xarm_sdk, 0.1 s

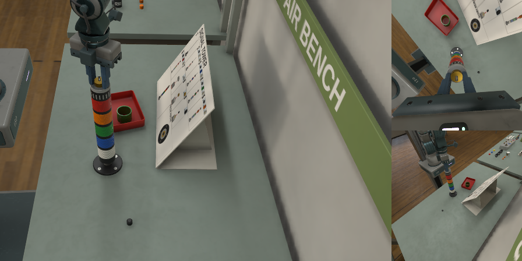R 409 -93 333, 0 0 -100, 89 -46 0, 27. Base. Camera 499 -909 1000, 15 68 -72, 99 -11 9
arm.set_servo_cartesian([409.5, -93.0, 332.8, -180.0, 0.1, 62.5])
arm.set_gripper_position(206)
base.move(0.0, 0.0, 0.0)

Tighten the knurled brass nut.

arm.set_servo_cartesian([412.2, -92.3, 331.7, -180.0, 0.1, 34.0])
arm.set_gripper_position(0)
base.move(0.1, 0.0, 0.0)
